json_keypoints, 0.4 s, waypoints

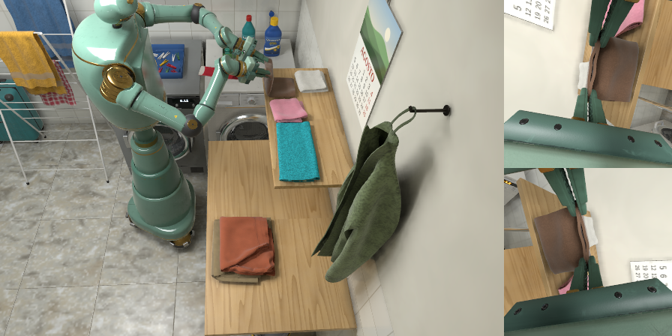R 615 -46 1370, 88 25 -41, 41 4 91, 4. L 617 49 1369, 88 -25 -41, -41 5 -91, 4. Base. Camera 435 -1381 2450, 6 60 -80, 100 -6 3
{"right": {"points": [509.8, -76.1, 1418.6, 610.2, -46.8, 1358.4, 620.2, -45.8, 1380.7]}, "left": {"points": [512.3, 79.2, 1418.1, 612.4, 49.4, 1357.8, 622.4, 48.1, 1380.0]}, "base": [0.0, 0.0, 0.000]}

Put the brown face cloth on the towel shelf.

{"right": {"points": [564.7, -77.2, 1417.1, 649.2, -49.1, 1336.0, 661.6, -48.6, 1351.7]}, "left": {"points": [568.9, 76.8, 1419.1, 651.7, 44.9, 1337.7, 664.2, 43.6, 1353.3]}, "base": [0.1, 0.1, 0.000]}
